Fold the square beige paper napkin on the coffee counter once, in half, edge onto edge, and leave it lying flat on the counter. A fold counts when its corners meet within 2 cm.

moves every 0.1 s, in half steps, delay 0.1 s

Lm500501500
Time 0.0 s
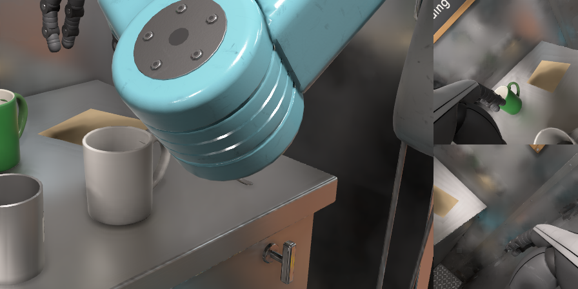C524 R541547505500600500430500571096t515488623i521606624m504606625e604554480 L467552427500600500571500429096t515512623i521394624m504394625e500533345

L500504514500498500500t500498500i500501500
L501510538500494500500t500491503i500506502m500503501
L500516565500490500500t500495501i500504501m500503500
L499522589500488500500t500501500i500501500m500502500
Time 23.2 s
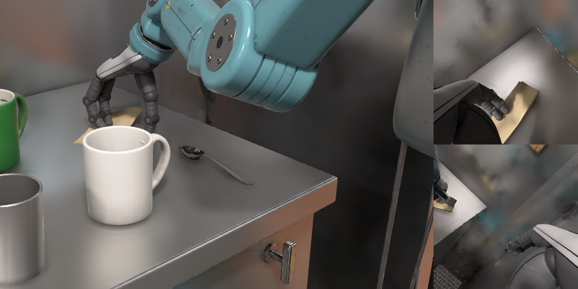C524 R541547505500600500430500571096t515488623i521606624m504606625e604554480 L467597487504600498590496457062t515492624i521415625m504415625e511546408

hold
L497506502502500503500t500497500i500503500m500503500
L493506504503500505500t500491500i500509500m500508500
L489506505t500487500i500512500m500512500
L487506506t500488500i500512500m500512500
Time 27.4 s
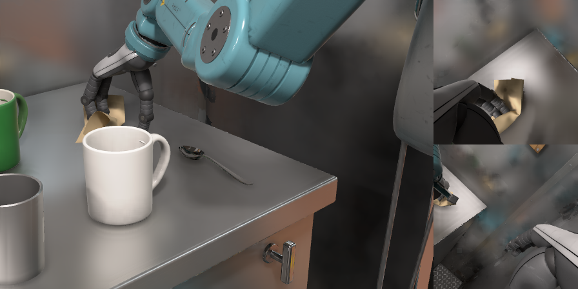C524 R541547505500600500430500571096t515488623i521606624m504606625e604554480 L466596488504600498590495456052t515486624i521418625m504418626e509545409

L514470493500500500500
L518474491m500501500e488502482
L522476490e482498481
L526476488
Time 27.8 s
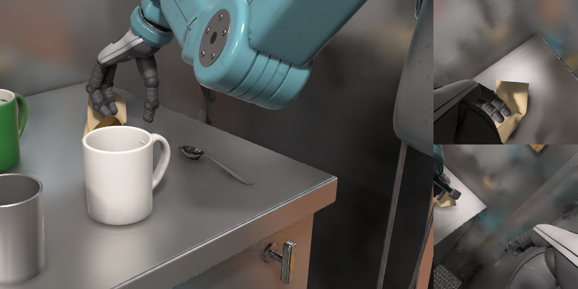C524 R541547505500600500430500571096t515488623i521606624m504606625e604554480 L469590487504600498590495457050t515486624i521421625m504420625e507545405

L531478484
L531478484
L527476487
L521476491
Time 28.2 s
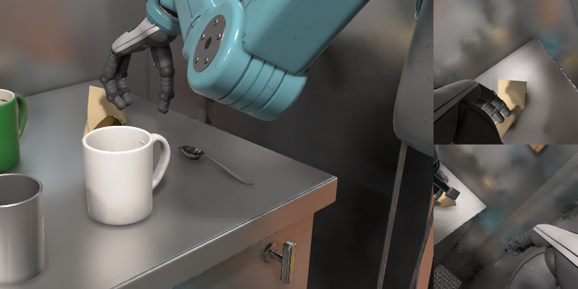C524 R541547505500600500429500571096t515488623i521606624m504606625e604554480 L475585484504600498590495457050t515486624i521421625m504421625e508547402

L511486495
hold
hold
L489488491t500499500m500501500
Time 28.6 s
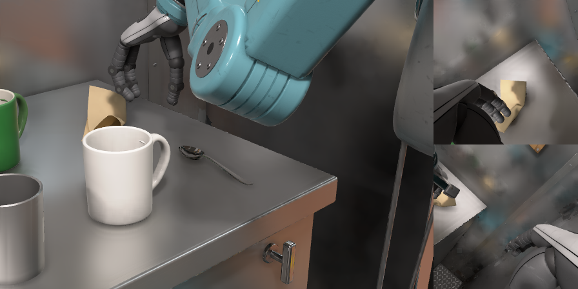C524 R541547505500600500429500571096t515488623i521606624m504606625e604554480 L477583483505600498590495457050t515486624i521421625m504421625e509547402

L477472479501500502500t500494500i500506500m500507500
L459460465502500503500t500488500i500511500m500512500
L446458455502500503500t500489500i500512500m500511500
L432464449501500504500t500498500i500501500m500501500
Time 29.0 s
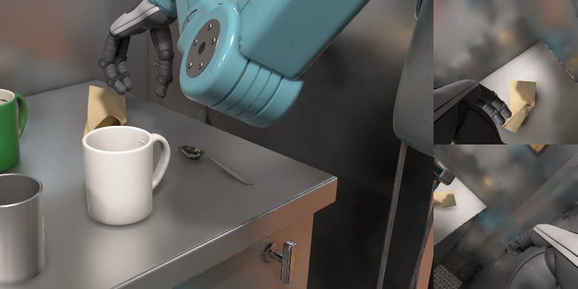C524 R541547505500600500429500571096t515488623i521606624m504606625e604554480 L471577477503600499590497457034t515478624i521428625m504429625e504546396

L429474451501500504500t500495499i500503499m500502499e464482457
L439482459t500498500i500502500m500502500
L454490471501500502500t500497500
L476496485501500502500t500501500i500498500m500499500
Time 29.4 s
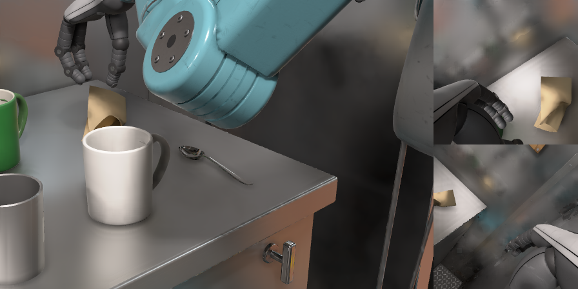C524 R541547505500600500429500571096t515488623i521606624m504606625e604554480 L458571468501600500590499457026t515474624i521433625m504433625e498543389

Lt500496499i500502499m500502499
Lt499500500i501500500m500501500
Lt500496500i500503500m500502500
Lt500494499i500504500m500503500
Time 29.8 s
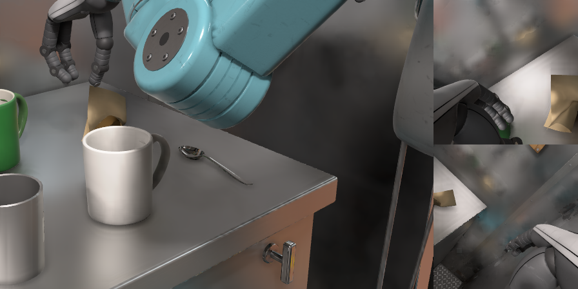C524 R541547505500600500429500571096t515488623i521606624m504606625e604554480 L456571467500600500590500457023t515472624i521433625m504434625e498543388

Lt501492498i499506499m500503499
L499502503500504500500t500496499i500502500m500501500
L501500509500510500500t500508501i500492501m500492501
L501500516500520500500t499519502i500483501m500484501
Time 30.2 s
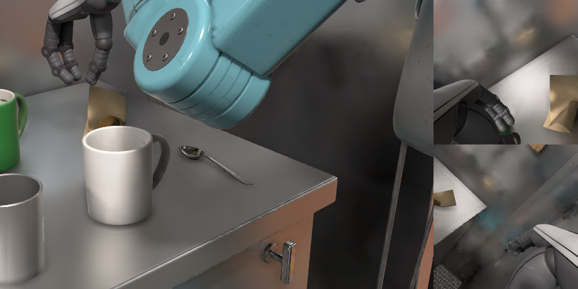C524 R541547505500600500429500571096t515488623i521606624m504606625e604554480 L456571468500600500589500454017t516467623i521436625m504435625e498542388

L501500523500530500500t499521502i500482501m500483501
L502500528500534500500m500489500
L503500529500536500500
L504502528500536500500
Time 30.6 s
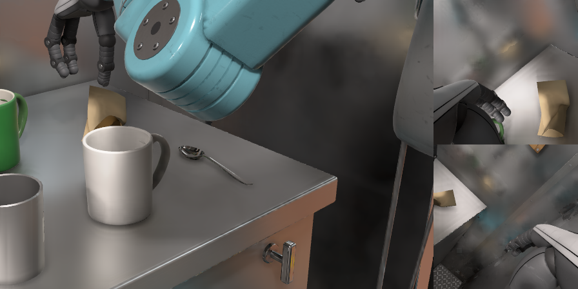C524 R541547505500600500429500571096t515488623i521606624m504606625e604554480 L456571473500600500575500434054t515487625i521418626m504418626e495540389

L502504528500536500500
L502506528500536500500
L503506529502536499500
L504506528502534499500
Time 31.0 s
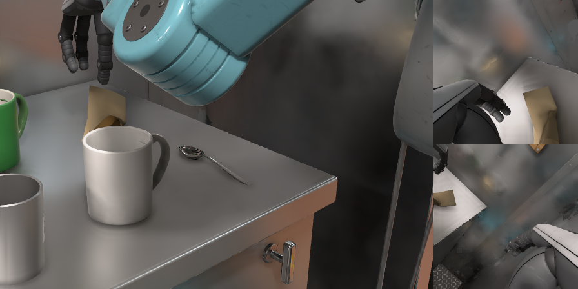C524 R541547505500600500430500571096t515488623i521606624m504606625e604554480 L457573479500600500555500417055t515488625i521418626m504418626e493537391

L503506527500534500500
L503510527500536500500
L503512527502536499500
L502514525503536501500
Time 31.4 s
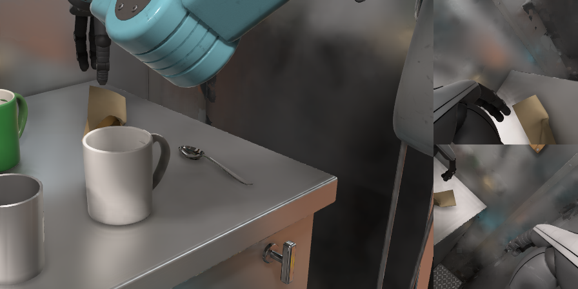C524 R541547505500600500430500571096t515488623i521606624m504606625e604554480 L458574485500600500532500405055t515488625i521418626m504418626e491534396

L503518522501536502500
L504520521500536500500
L502522518500536500500
L503528515500528500500
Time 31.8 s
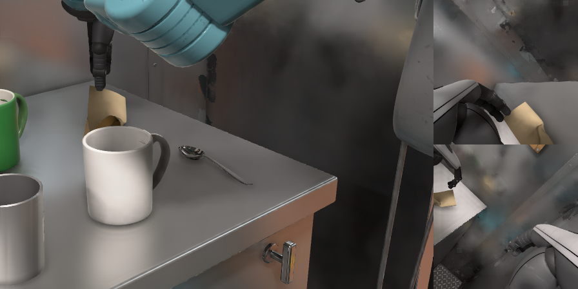C524 R541547505500600500430500571096t515488623i521606624m504606625e604554480 L458579489500600500506500400055t515488625i521418626m504418626e490531402

L503536512500514500500
L504532509
L501516504
hold
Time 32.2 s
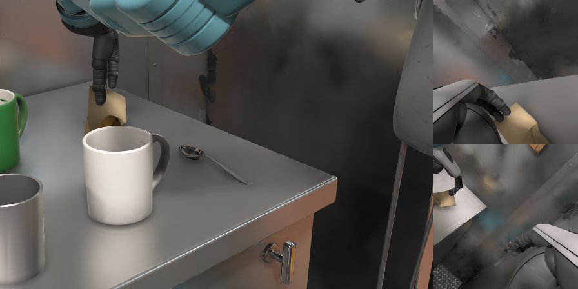C524 R541547505500600500430500571096t515488623i521606624m504606625e604554480 L459584491500600500500500400055t515488625i521418626m504418626e492531406

hold
L501508497513500501500t501502500i500498500m500498500
L502516496526500499500t501504500i500496500m500496500
L503522493531500499500
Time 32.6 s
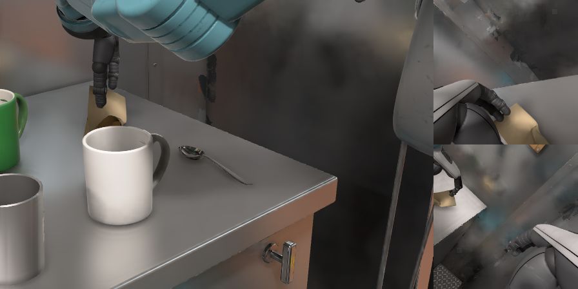C524 R541547505500600500429500571096t515488623i521606624m504606625e604554480 L459586492500600509500509400059t515490625i521416626m504416626e493534402

L503524493527500501500
L501524497511500502500
L499524503493500500500
L499522506486500500500
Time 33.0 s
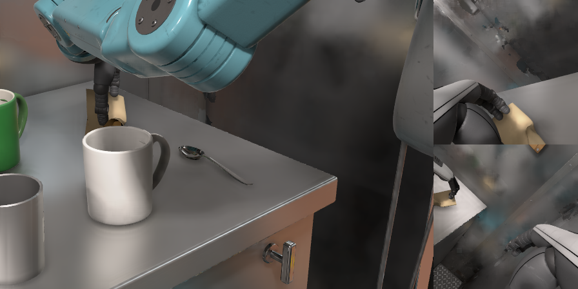C524 R541547505500600500430500571096t515488623i521606624m504606625e604554480 L459591491500598518500518402063t515492625i521414626m504414626e495537400

L499520503486500500500
L498512501490500499500
hold
hold
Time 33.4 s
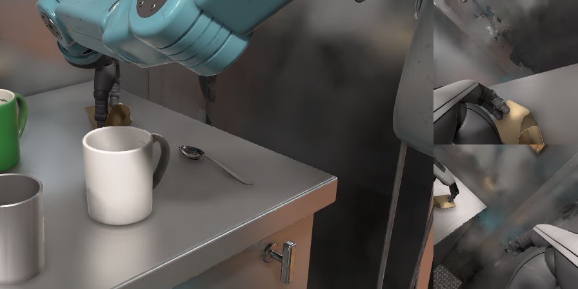C524 R541547505500600500429500571096t515488623i521606624m504606625e604554480 L459594491500599511500511401063t515492625i521414626m504414626e495535404

hold
L500486500t500496500i500504500m500505500
L500474500
L500464500498500501500i500504500m500505500
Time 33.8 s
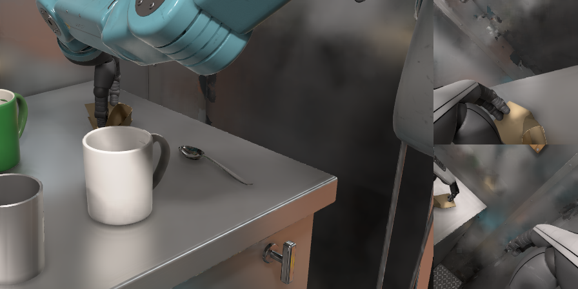C524 R541547505500600500430500571096t515488623i521606624m504606625e604554480 L459591492500599511500511401057t516490625i521417626m504418626e494535403

L500462500496498501500t500496500i500503500
L506464501493486500500t501483498i500511499m500506499
L509472503492474498500t500499500i500501500m500501500
L509486503492470498500m500499500
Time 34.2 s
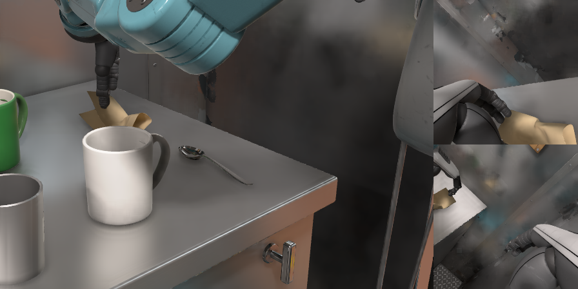C524 R541547505500600500430500571096t515488623i521606624m504606625e604554480 L460584492499600506509506401041t516479624i521424625m504422625e493535401

L507498503494470499500
L504502502496472501500
L502502503497474499500
L501502502497482499500
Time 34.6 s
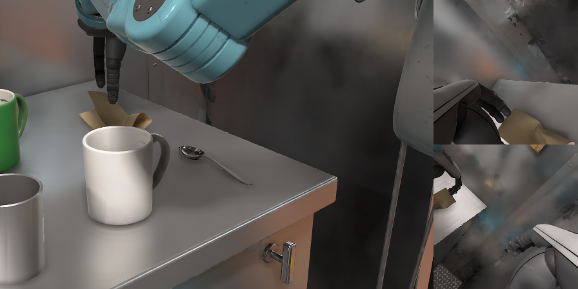C524 R541547505500600500430500571096t515488623i521606624m504606625e604554480 L461584492499600502530503405051t515486625i521420626m504420625e495537401

hold
hold
hold
L500482500
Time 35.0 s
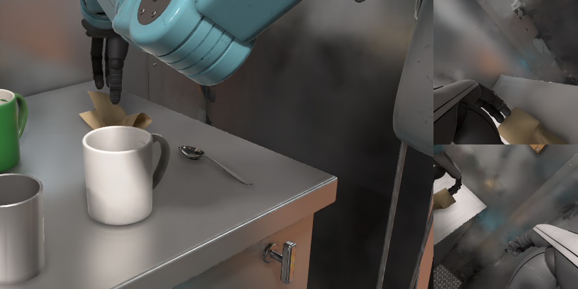C524 R541547505500600500429500571096t515488623i521606624m504606625e604554480 L461584492499600502533502406052t515487625i521420626m504420625e495537402

L503468501
L504472499500488500500e494496494
L507488500500476500500
L512498499500470500500
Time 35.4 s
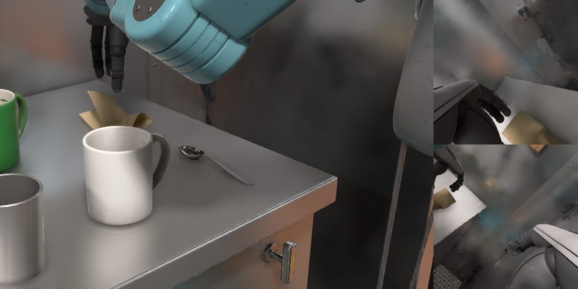C524 R541547505500600500429500571096t515488623i521606624m504606625e604554480 L462579492499600502541502409052t515487625i521420626m504420625e495537401

L516500502500466500500
L516502502503464501500
L513506501503464501500
L510508501501464502500
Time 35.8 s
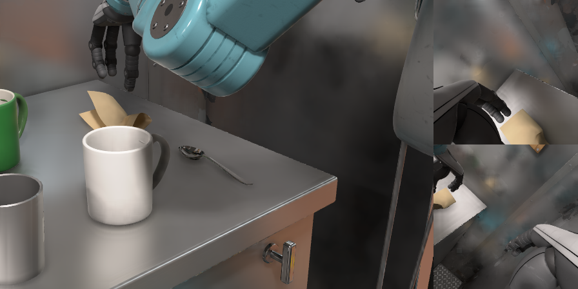C524 R541547505500600500430500571096t515488623i521606624m504606625e604554480 L465579492498600503562503422052t515487625i521420626m504420625e500541402

L507512500500464500500
L507518500500472500500
L504522499500482500500
L502516499
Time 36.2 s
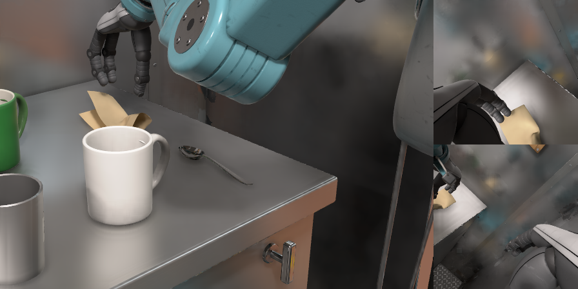C524 R541547505500600500430500571096t515488623i521606624m504606625e604554480 L466583492498600502577503436052t515487625i521420626m504420625e504543405

hold
hold
hold
L502508499507500510500t500504500i500496500m500496500
L502516499514500517500
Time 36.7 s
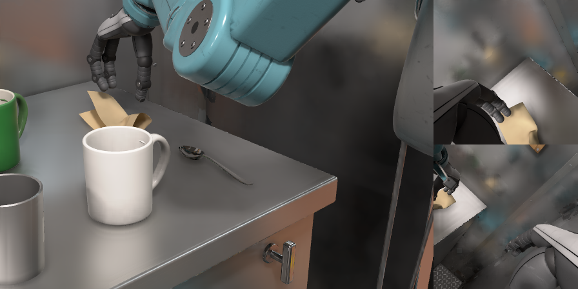C524 R541547505500600500430500571096t515488623i521606624m504606625e604554480 L466584492497600503577504437052t515487625i521420626m504420625e505544404

L503524498513500516500
L502524499507500510500
L501526502501500502500
L501526502496500493500
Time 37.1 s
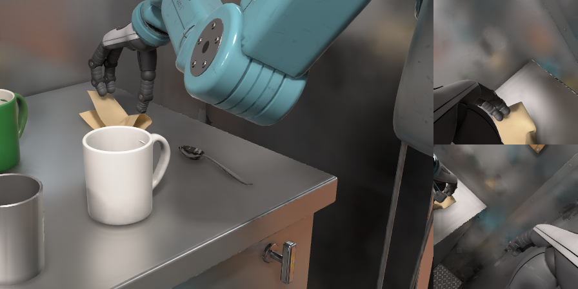C524 R541547505500600500430500571096t515488623i521606624m504606625e604554480 L466588492487599510577516438059t515490625i521416626m504416625e508547401

L498526501491500489500
L498522501491500489500
L499514503
hold
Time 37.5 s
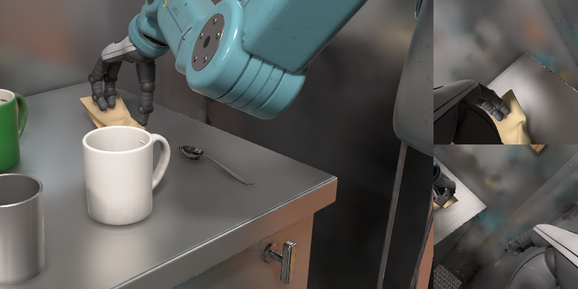C524 R541547505500600500429500571096t515488623i521606624m504606625e604554480 L466593492494600505577508437059t515490625i521416626m504416625e508546404

hold
hold
L500508500498500497500t500506500i500494500m500494500
L500516500496500493500
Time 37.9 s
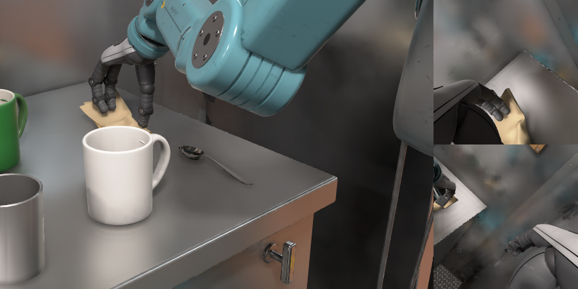C524 R541547505500600500430500571096t515488623i521606624m504606625e604554480 L466594492495600504577506437061t515491625i521415626m504415625e508546404

L498518501494500492500m500495500
L498516501496500493500t500503500
L500516500t500503500
L500512500497500499500t500503499
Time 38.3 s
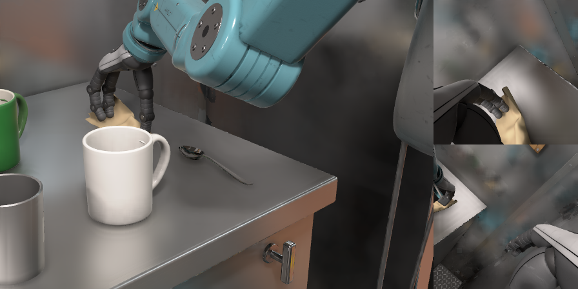C524 R541547505500600500429500571096t515488623i521606624m504606625e604554480 L466598492500600501578501437071t515496625i521410626m504410625e507545407

hold
hold
Li500499500m500499500
L501506497
L501504497
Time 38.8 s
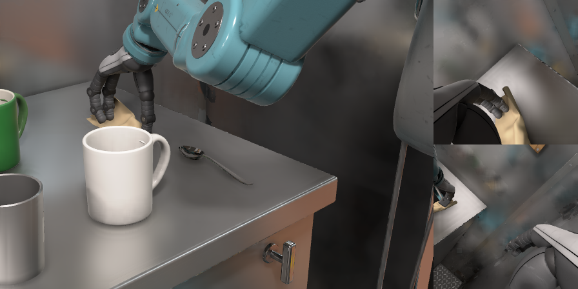C524 R541547505500600500429500571096t515488623i521606624m504606625e604554480 L466598492499600500578501437073t515498624i521410626m504410625e507544407

L501494497500500500500t501500500i500499499
L499480498501500502500
L500462500
L499450498t500499500
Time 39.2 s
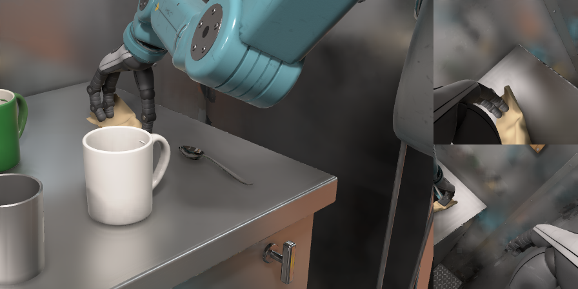C524 R541547505500600500430500571096t515488623i521606624m504606625e604554480 L466595492499600501578502437073t516498624i521409625m504409625e507545406

L496440493e479490490
L491434482
L483434463499500498500
L475440445
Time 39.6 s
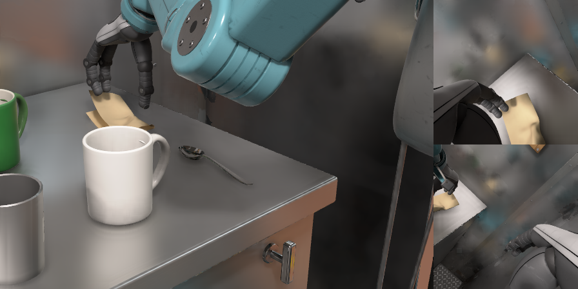C524 R541547505500600500429500571096t515488623i521606624m504606625e604554480 L465582490498600501578502437073t516497624i521409625m504409625e502543402

L471452431499500498500
L467464426499500498500
L472478437
L479486454499500498500
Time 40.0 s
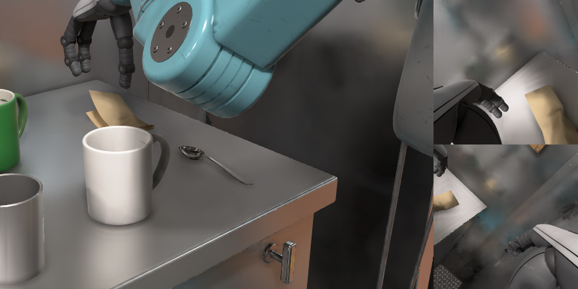C524 R541547505500600500429500571096t515488623i521606624m504606625e604554480 L459573475499600501578501437073t516497624i521409625m504409625e497542390

L489494476
hold
hold
hold
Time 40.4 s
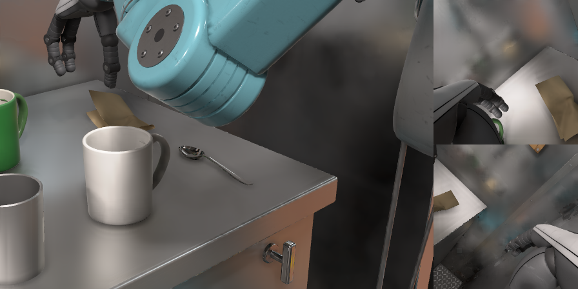C524 R541547505500600500429500571096t515488623i521606624m504606625e604554480 L457571471500600500578500437073t516497624i521409625m504409625e497542388

L507502514501506502500t500493500i500507500m500505500
L515502533505512504500
L523506552510522508500m500505500
L527510566512528511500t500497501i500503501m500501500
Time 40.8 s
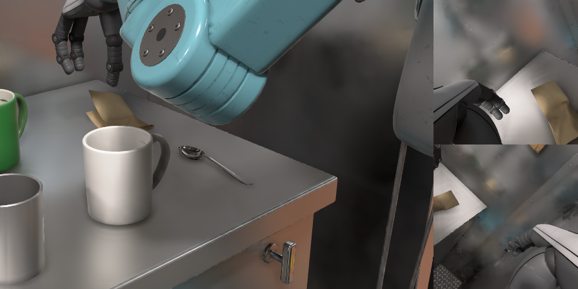C524 R541547505500600500430500571096t515488623i521606624m504606625e604554480 L459572477497600504572505430061t516491624i521416625m504414625e498542390

L531520571512530511500t500493501i500505501m500502500
L529530569514530510500t499499500i500501500m500502500
L526544560514530510500i500499500
L521554549513526508500
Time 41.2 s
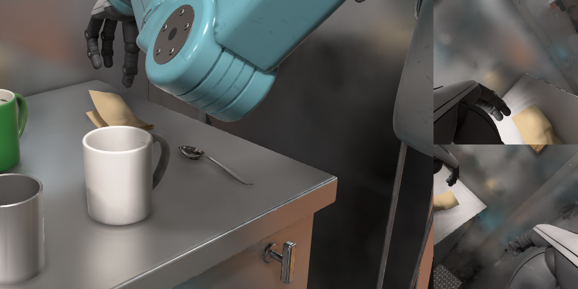C524 R541547505500600500430500571096t515488623i521606624m504606625e604554480 L465578492491599514554516417056t515488624i521418625m504416625e500543395

L511554531509516506500
L506548516
L502542503504502502500
L500538500504500502500
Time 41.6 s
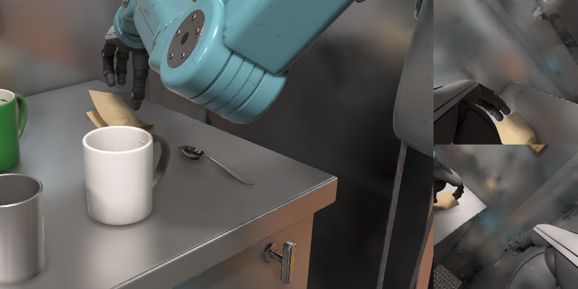C524 R541547505500600500430500571096t515488623i521606624m504606625e604554480 L466588496490598519547522415058t515489624i521417625m504416625e503545397

L500534500496500498500
L498526501488500493500
L497514502489500495500
hold
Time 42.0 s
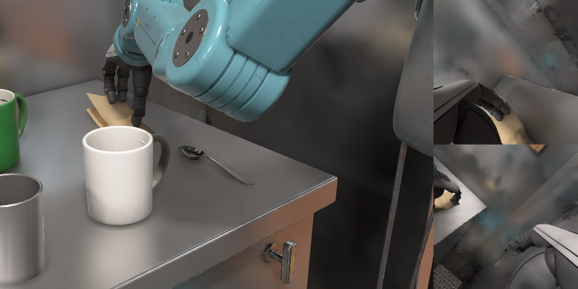C524 R541547505500600500430500571096t515488623i521606624m504606625e604554480 L466594496492599514548516414058t515489624i521417625m504416625e503544400

hold
hold
L499510503491500494500t500504500i500497500m500497500
L499518503483500489500
